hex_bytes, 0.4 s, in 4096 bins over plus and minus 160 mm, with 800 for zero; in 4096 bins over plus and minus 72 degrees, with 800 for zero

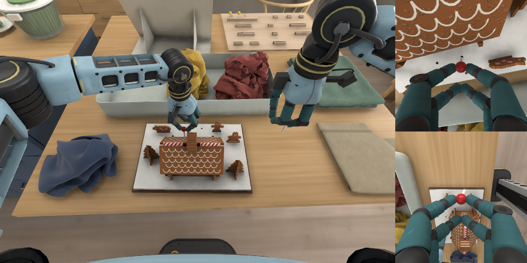R 197 335 273, 0 100 0, 0 0 -100, 13, tips 19 -14 131, 19 15 131, -19 7 128, -19 -7 129. L -41 494 375, 5 100 -1, -96 5 27, 11, tips 19 13 131, 19 -14 131, -19 -7 128, -19 7 128. Base. Head 0 55. Camera 575, 0 82 57, 100 0 0

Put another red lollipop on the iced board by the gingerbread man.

800800800800800800FFF8008008008007F37FB8008008008008008008108098437D680D800FFF800800800800800800800800800800800800800800800800800
